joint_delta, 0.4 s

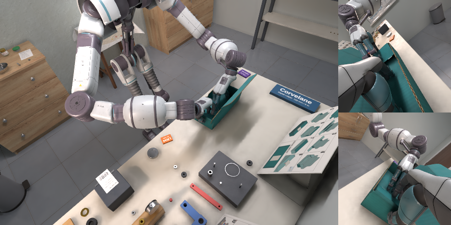R joints 71 49 -65 97 104 -54 -65, 667 -117 63, 13 20 -97, -4 98 20, 41, tips 20 26 153, 29 87 154, 6 90 154. L joints 48 26 -33 100 63 -80 -52, 654 47 21, 15 0 -99, -3 100 -1, 108, tips 19 5 154, 29 -123 156, 5 -124 155. Torso joints 512. Base. Camera 1032 -675 907, -49 41 -77, 73 67 -10

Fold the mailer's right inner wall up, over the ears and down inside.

R551488447516408484593485t500504500i500498500m500500500 L500498495490496501494485t502490502i501504501m500503501 T498
